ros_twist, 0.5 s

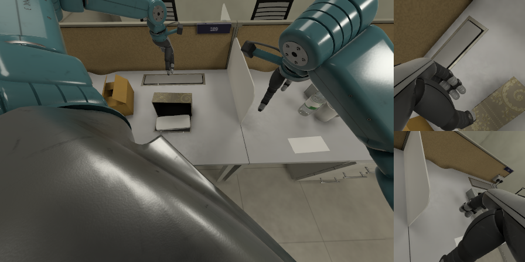R 466 81 334, 0 0 -100, 100 0 0, 96, tips 15 -12 123, 21 106 124, 4 106 125. L 425 514 226, -35 -31 -88, -66 -59 47, 33, tips 15 -23 124, 21 -71 125, 4 -71 125. Camera 113 46 609, 37 35 -86, 69 -73 0

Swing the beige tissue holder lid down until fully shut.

right_twist: {linear: {x: 0.000, y: 0.000, z: 0.000}, angular: {x: 0.00, y: 0.00, z: 0.00}}
right_gripper: {position: 0.096}
right_thumb: {thumb_x: 0.000, thumb_y: 0.000, thumb_z: 0.000}
right_index: {index_x: 0.000, index_y: 0.000, index_z: 0.000}
right_middle: {middle_x: 0.000, middle_y: 0.000, middle_z: 0.000}
left_twist: {linear: {x: -0.004, y: -0.006, z: -0.041}, angular: {x: -0.04, y: 0.04, z: 0.00}}
left_gripper: {position: 0.032}
left_thumb: {thumb_x: 0.000, thumb_y: 0.000, thumb_z: 0.000}
left_index: {index_x: 0.000, index_y: 0.000, index_z: 0.000}
left_middle: {middle_x: 0.000, middle_y: 0.000, middle_z: 0.000}
